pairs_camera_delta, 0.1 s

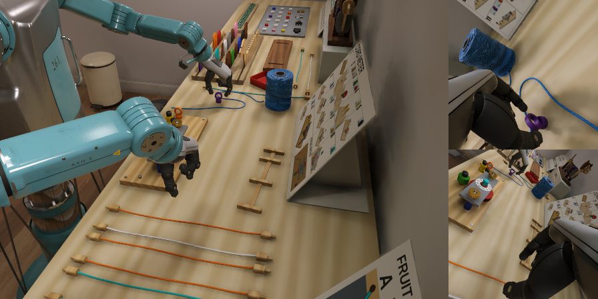R -84 65 744, 1 80 59, 47 -53 71, 25, tips 15 19 124, 15 75 125, 7 43 74. L -19 -198 1293, -6 66 75, -99 -16 7, 22, tips 15 -21 124, 15 -73 125, 6 -43 74. Base. Camera 643, -1 -81 -59

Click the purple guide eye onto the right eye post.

R: grip=-1 thumb thumb_x=+0 thumb_y=+0 thumb_z=+0 index index_x=+0 index_y=-1 index_z=+0 middle middle_x=+0 middle_y=+0 middle_z=+0 | L: position x=-1 y=+2 z=+2 rotation rx=+0.0 ry=+0.0 rz=+0.0 grip=-1 thumb thumb_x=+0 thumb_y=+0 thumb_z=+0 index index_x=+0 index_y=+0 index_z=+0 middle middle_x=+0 middle_y=+0 middle_z=-1 | base forward=+0 left=+0 turn_left=+0.0
